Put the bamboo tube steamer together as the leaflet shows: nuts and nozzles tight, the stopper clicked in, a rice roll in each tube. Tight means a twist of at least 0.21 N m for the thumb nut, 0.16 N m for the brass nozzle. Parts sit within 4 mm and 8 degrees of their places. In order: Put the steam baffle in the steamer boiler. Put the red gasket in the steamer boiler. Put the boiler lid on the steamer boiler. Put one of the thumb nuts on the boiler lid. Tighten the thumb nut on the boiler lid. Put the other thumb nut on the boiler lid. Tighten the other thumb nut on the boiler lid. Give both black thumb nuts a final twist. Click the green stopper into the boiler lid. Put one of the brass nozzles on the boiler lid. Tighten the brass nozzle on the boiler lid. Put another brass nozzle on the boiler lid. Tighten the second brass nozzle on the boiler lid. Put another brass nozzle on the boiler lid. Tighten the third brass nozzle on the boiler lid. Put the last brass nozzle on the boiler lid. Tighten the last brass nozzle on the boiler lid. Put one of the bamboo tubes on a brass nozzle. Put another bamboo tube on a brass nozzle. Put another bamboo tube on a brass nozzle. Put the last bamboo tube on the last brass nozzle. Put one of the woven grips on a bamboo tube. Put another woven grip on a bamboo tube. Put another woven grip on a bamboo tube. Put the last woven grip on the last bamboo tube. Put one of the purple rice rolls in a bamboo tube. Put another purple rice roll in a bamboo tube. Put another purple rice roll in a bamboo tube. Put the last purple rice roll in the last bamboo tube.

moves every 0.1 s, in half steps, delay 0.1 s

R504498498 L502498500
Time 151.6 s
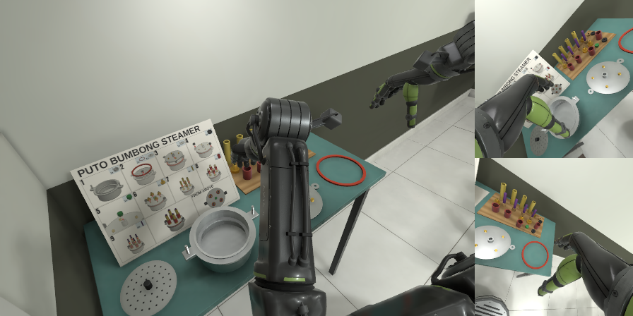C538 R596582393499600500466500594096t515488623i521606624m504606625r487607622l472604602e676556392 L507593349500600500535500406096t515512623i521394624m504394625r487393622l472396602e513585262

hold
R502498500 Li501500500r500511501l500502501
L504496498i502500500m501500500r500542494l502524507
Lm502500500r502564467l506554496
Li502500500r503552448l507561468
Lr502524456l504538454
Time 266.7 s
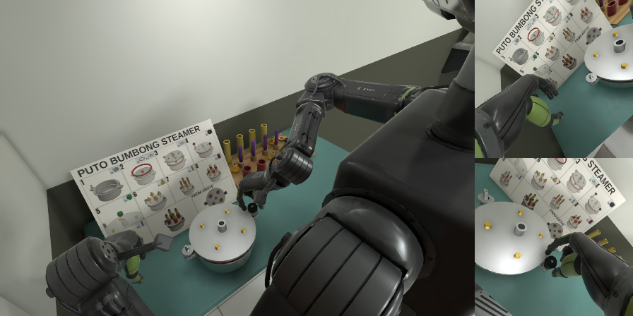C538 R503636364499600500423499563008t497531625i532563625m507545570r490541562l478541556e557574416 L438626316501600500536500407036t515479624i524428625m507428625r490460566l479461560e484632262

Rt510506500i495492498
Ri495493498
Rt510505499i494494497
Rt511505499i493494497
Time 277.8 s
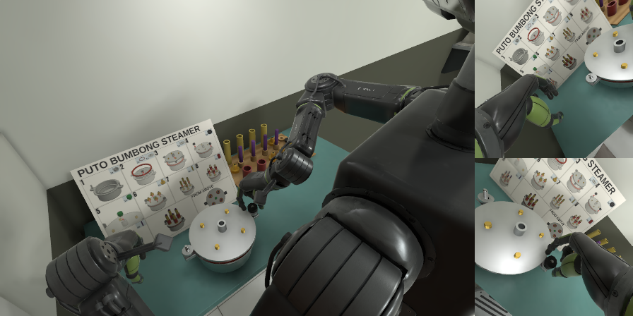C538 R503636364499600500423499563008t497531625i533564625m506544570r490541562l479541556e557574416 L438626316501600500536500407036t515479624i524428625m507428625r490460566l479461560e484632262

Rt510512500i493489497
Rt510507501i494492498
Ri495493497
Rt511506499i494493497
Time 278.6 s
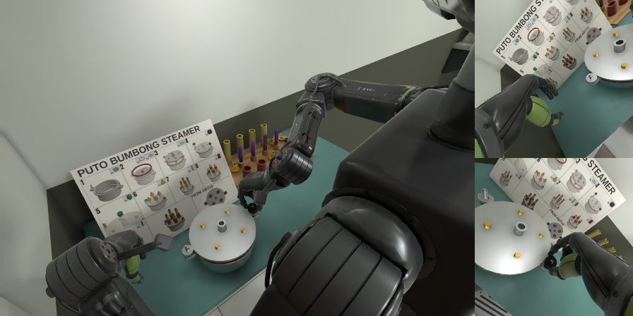C538 R503636365499600500423499563010t507530626i523565626m506544570r490541562l479541556e557574416 L438626316501600500536500407036t515479624i524428625m507428625r490460566l479461560e484632262

Rt510511497i495490497
Rt508512497
Rt503498500i498503500
Rt502495499i499506500
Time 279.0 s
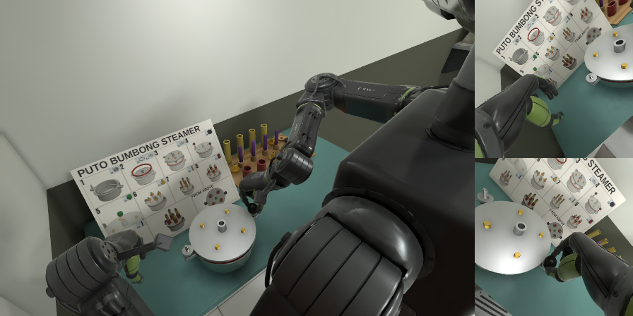C538 R503637365499600500423499563012t515528625i515567625m506544570r490541562l479541556e558574416 L438626316501600500536500407036t515479624i524428625m507428625r490460566l479461560e484632262

Rt500495500
Rt494497500i505503500
Rt486502500i512498500
Rt483507500i517493500
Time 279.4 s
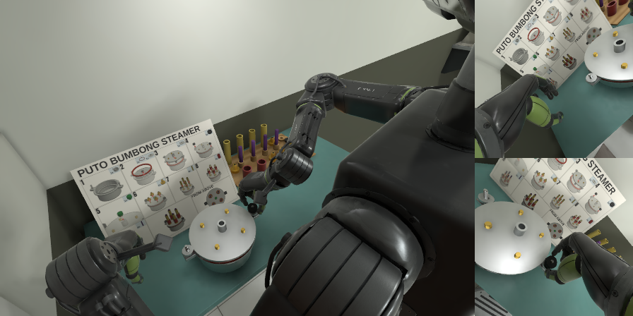C538 R503636364499600500423499563020t512523625i518572625m506544570r490541562l479541556e557574416 L438626316501600500536500407036t515479624i524428625m507428625r490460566l479461560e484632262

Rt487510499i513491500
Rt496510499i505491499
Rt505511499i497490498
Rt509512499i493489497
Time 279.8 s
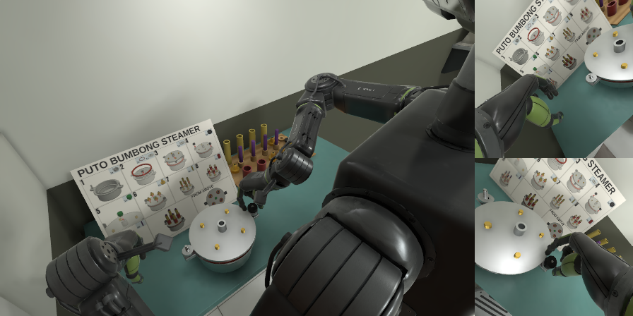C538 R503636364499600500423499563005t498534625i532562625m506544570r490541562l479541556e557574416 L438626316501600500536500407036t515479624i524428625m507428625r490460566l479461560e484632262

Rt510507501i494492498
hold
Rt510506500i495493498
Rt511506499i493494497
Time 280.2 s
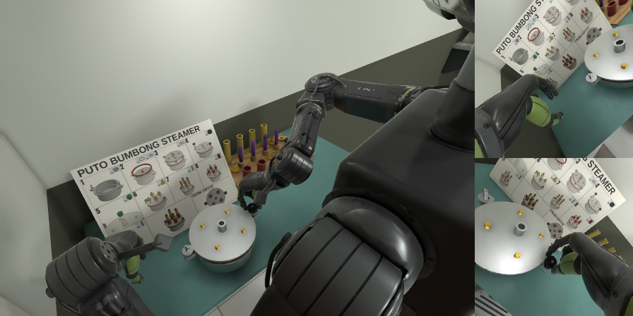C538 R503636364499600500423499563003t500534625i529561625m506544570r490541562l479541556e557574416 L438626316501600500536500407036t515479624i524428625m507428625r490460566l479461560e484632262

Rt512506498i492494497
Rt513507498i492493497
Rt513509497i493492497
Rt512510497i494491497
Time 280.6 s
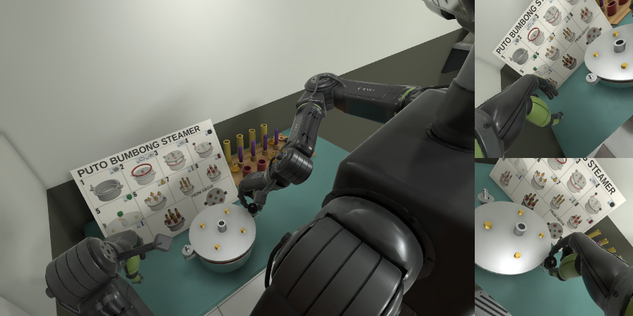C538 R503636364499600500423499563011t507529625i521566625m506544570r490541562l479541556e557574416 L438626316501600500536500407036t515479624i524428625m507428625r490460566l479461560e484632262

Rt511512497
Rt505499500i498502500
Rt503497500i499504501
Rt501495499i499505500
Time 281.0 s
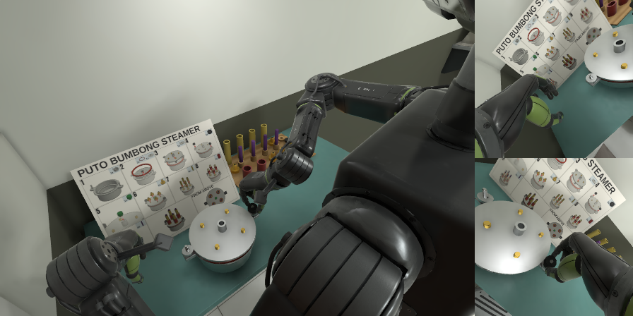C538 R503637365499600500423499563014t515527625i515568625m506544570r490541562l479541556e558574416 L438626316501600500536500407036t515479624i524428625m507428625r490460566l479461560e484632262

Rt497497500i502504500
Rt489500500i510500500
Rt484505500i516495500
Rt484509499i516492500
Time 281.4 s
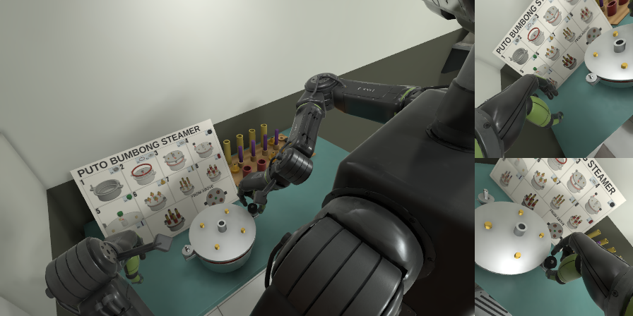C538 R503636364499600500423499563019t509524625i521572626m506544570r490541562l479541556e557574416 L438626316501600500536500407036t515479624i524428625m507428625r490460566l479461560e484632262

Rt491510499i508491499
Rt501511500i500490499
Rt509512500i494489498
Rt510511500i493489498
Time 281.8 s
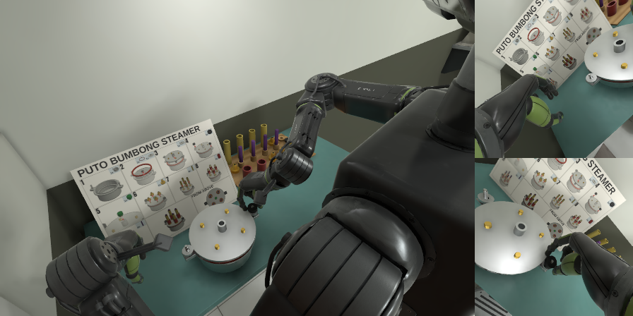C538 R503636364499600500423499563003t498535625i531560625m506544570r490541562l479541556e557574416 L438626316501600500536500407036t515479624i524428625m507428625r490460566l479461560e484632262

Rt510506501i495493498
Rt510506500i494494497
Rt511506500i494494497
Rt512506499i493494497
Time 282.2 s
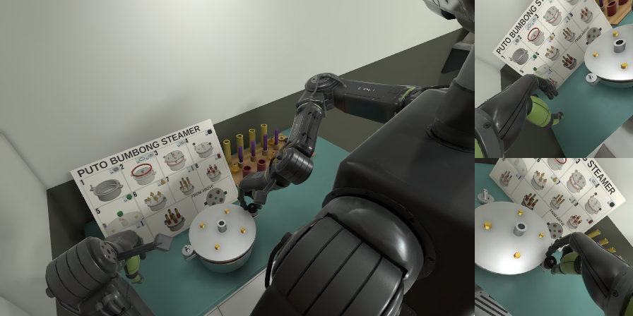C538 R503636364499600500423499563004t501534625i528562625m506544570r490541562l479541556e557574416 L438626316501600500536500407036t515479624i524428625m507428625r490460566l479461560e484632262

Rt512507498i492493497
Rt512508497i492492497
Rt512510497i493491497
Rt511511496
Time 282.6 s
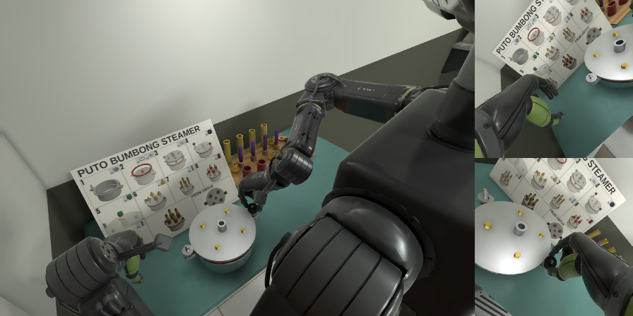C538 R503637364499600500423499563011t509529626i519566625m506544570r490541562l479541556e557574416 L438626316501600500536500407036t515479624i524428625m507428625r490460566l479461560e484632262

hold
Rt503498499i498503500
Rt502496500i499506500
Rt499496500i500506500
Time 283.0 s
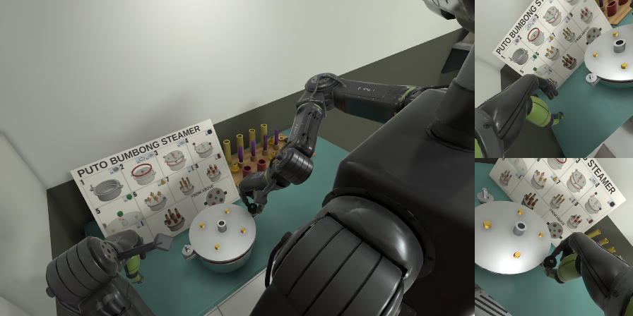C538 R503637365499600500423499563015t515526625i515568625m506544570r490541562l479541556e558574416 L438626316501600500536500407036t515479624i524428625m507428625r490460566l479461560e484632262

R502498500t492498500i507503500
Rt485503500i514497500
Rt483508500i517492500
Rt488509499i511491500
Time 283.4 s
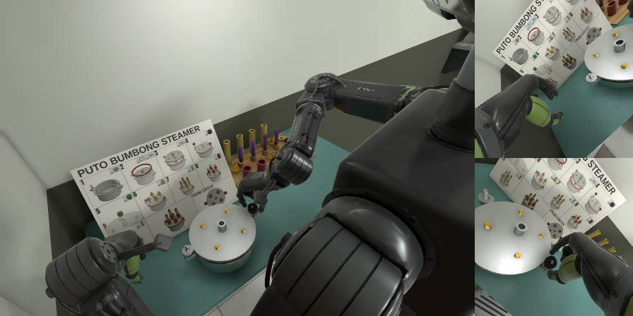C538 R503636364499600500423499563017t505525625i525570626m506544570r490541562l479541556e557574416 L438626316501600500536500407036t515479624i524428625m507428625r490460566l479461560e484632262

Rt497510499i502491499
Rt506511500i495489498
Rt509512500i493489497
Rt510507501i495492498
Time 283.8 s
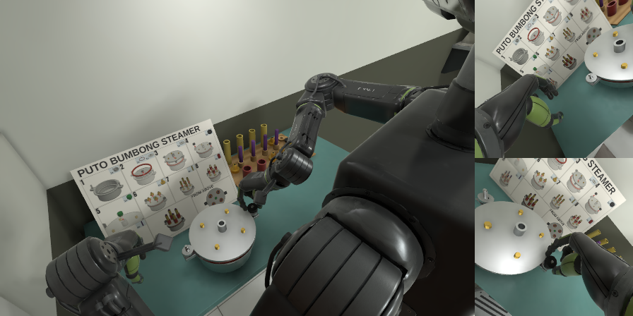C538 R503636364499600500423499563003t499535625i530561625m506544570r490541562l479541556e557574416 L438626316501600500536500407036t515479624i524428625m507428625r490460566l479461560e484632262

Ri495493498
Rt511506500i494493498
Rt512506499i493493497
Rt513506498i492493496
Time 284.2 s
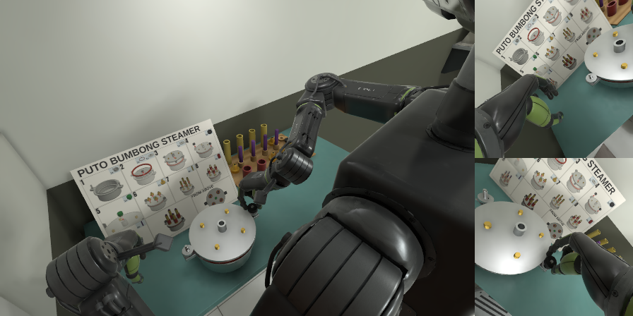C538 R503636365499600500423499563005t501534625i527563626m506544570r490541562l479541556e557574416 L438626316501600500536500407036t515479624i524428625m507428625r490460566l479461560e484632262

Rt514507497i493492496
Rt513509497i493491497
Rt512510497i495490497
Ri497490498
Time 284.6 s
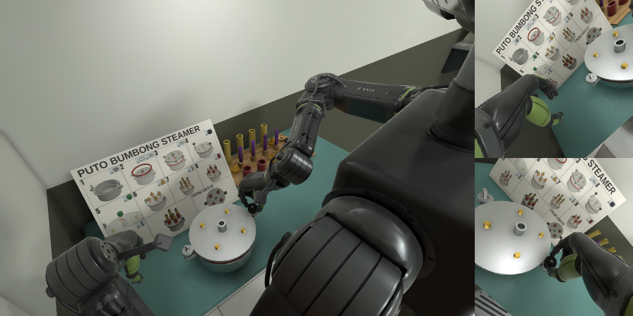C538 R503637365499600500423499563012t511529625i518566625m506544570r490541562l479541556e558574416 L438626316501600500536500407036t515479624i524428625m507428625r490460566l479461560e484632262

Rt504499500i498502500
Rt502496500i499505500
Rt501495500i499505500
Rt496497500i504503500
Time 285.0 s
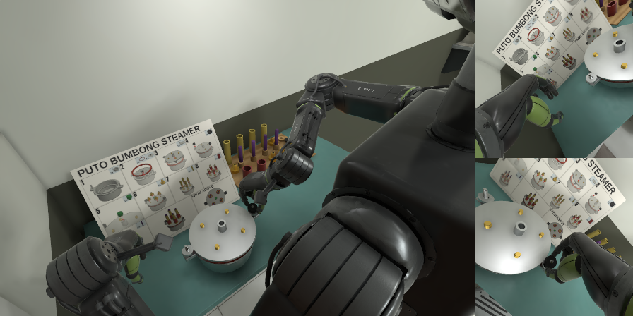C538 R503637364499600500423499563016t516526625i515570625m506544570r490541562l479541556e557574416 L438626316501600500536500407036t515479624i524428625m507428625r490460566l479461560e484632262

Rt488501500i511499500
Rt482506500i516494500
Rt484509499i514492500
Rt493510499i506491500
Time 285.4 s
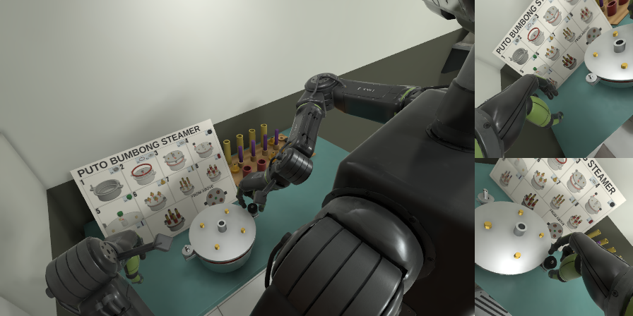C538 R503637364499600500423499563015t501527626i528568626m506544570r490541562l479541556e557574416 L438626316501600500536500407036t515479624i524428625m507428625r490460566l479461560e484632262

Rt503511499i498490498
Rt510512500i494488497
Rt511507501
Ri495493498
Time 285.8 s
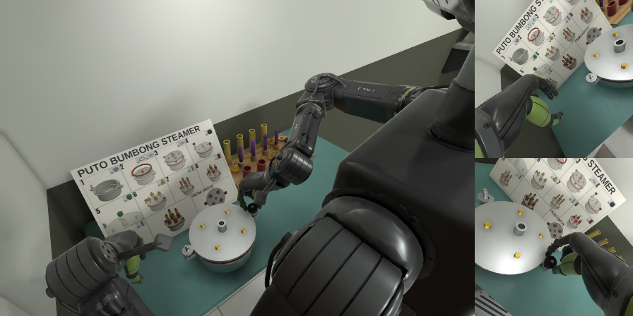C538 R503637364499600500423499563002t499535625i530560625m506544570r490541562l479541556e557574416 L438626316501600500536500407036t515479624i524428625m507428625r490460566l479461560e484632262

Rt510506500i494494498
Rt511506499i493494497
Rt512506498i492494497
Rt513507498i493493497
